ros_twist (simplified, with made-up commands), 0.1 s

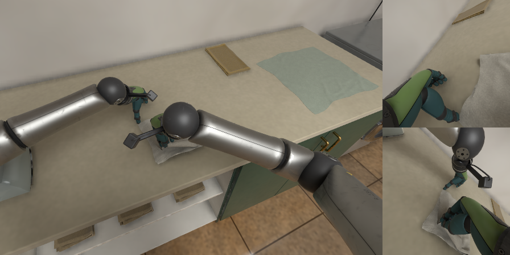R 472 86 60, -1 0 -100, 88 48 -1, 0, tips 14 43 124, 22 50 126, 4 49 126, -12 47 122, -28 49 110. L 653 192 17, 7 1 -100, -99 9 -7, 85, tips 16 3 124, 21 -97 125, 4 -97 126, -13 -98 121, -28 -97 106. Camera 127 0 547, 64 0 -77, 1 -100 0

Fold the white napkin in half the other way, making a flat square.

right_twist: {linear: {x: 0.000, y: 0.000, z: 0.000}, angular: {x: 0.00, y: 0.00, z: 0.00}}
right_gripper: {position: 0.000}
right_thumb: {thumb_x: 0.000, thumb_y: 0.000, thumb_z: 0.000}
right_index: {index_x: 0.000, index_y: 0.000, index_z: 0.000}
right_middle: {middle_x: 0.000, middle_y: 0.000, middle_z: 0.000}
right_ring: {ring_x: 0.000, ring_y: 0.000, ring_z: 0.000}
right_little: {little_x: 0.000, little_y: 0.000, little_z: 0.000}
left_twist: {linear: {x: 0.000, y: 0.000, z: 0.000}, angular: {x: 0.00, y: 0.00, z: 0.00}}
left_gripper: {position: 0.085}
left_thumb: {thumb_x: 0.000, thumb_y: 0.000, thumb_z: 0.000}
left_index: {index_x: 0.000, index_y: 0.000, index_z: 0.000}
left_middle: {middle_x: 0.000, middle_y: 0.000, middle_z: 0.000}
left_ring: {ring_x: 0.000, ring_y: 0.000, ring_z: 0.000}
left_little: {little_x: 0.000, little_y: 0.000, little_z: 0.000}
